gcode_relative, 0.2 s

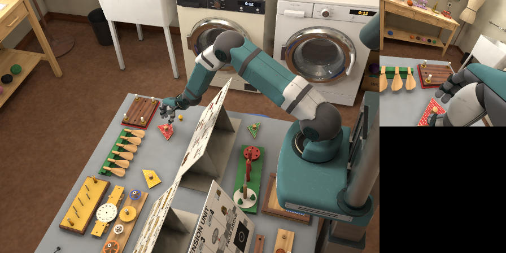R 660 -241 966, 22 21 -95, 74 -67 3, 30, tips 15 24 124, 23 69 126, 6 69 126. Base. Camera 107 756 2218, 27 -59 -76, -95 -30 -10

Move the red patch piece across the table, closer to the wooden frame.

G91 G1 X18.8 Y-22.9 Z-35.8 A-0.5 B0.4 C-0.6 S29.8
